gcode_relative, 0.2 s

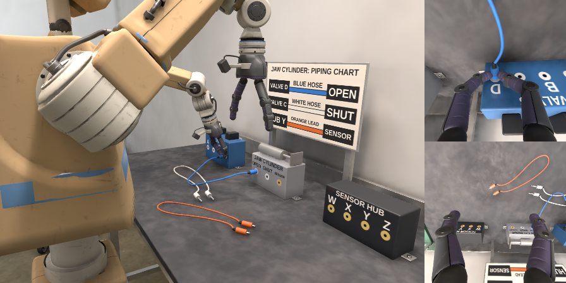R 403 -68 290, 0 0 -100, 0 100 0, 126, tips 0 -74 146, 0 74 147. L 588 372 59, 37 0 -93, -1 100 0, 6, tips 0 11 145, 0 -12 146. Base. Camera -28 -675 426, 46 85 -25, 88 -48 1

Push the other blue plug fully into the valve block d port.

T2 G91 G1 X2.1 Y0.1 Z0.1 A0.0 B0.0 C0.0 S0.0
